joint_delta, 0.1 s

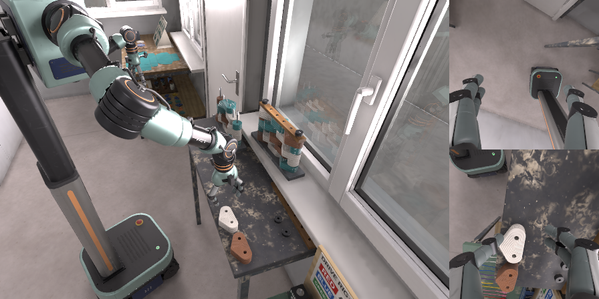R joints -41 76 94 71 -47 13, 296 -563 73, 6 -2 -100, 99 -12 6, 67, tips 0 -43 145, 12 41 146, -12 42 147. L joints 5 23 112 25 -115 99, 424 326 177, 0 0 -100, 0 -100 0, 126, tips 0 75 145, 12 -74 147, -12 -74 147. Torso joints 945. Base. Camera -112 -1030 782, 51 59 -62, 76 -65 0

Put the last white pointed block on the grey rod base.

R467510456551540512501t500500500i500500500m500501500 L500500501500500500500 B500500500
